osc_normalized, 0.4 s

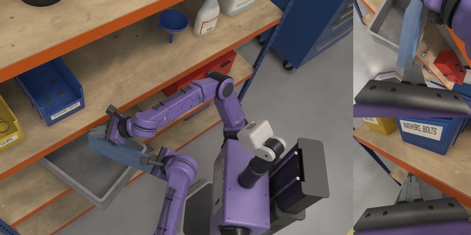R 617 -45 412, 82 -1 -57, -1 -100 0, 2. L 405 16 411, 42 -46 -78, -24 -89 39, 2. Camera 406 487 1475, -5 -52 -85, -99 -11 13

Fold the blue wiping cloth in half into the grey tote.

[-0.001, 0.000, -0.186, 0.000, 0.000, 0.000, 0.93, -0.003, -0.003, -0.180, 0.000, 0.000, 0.000, 0.93]
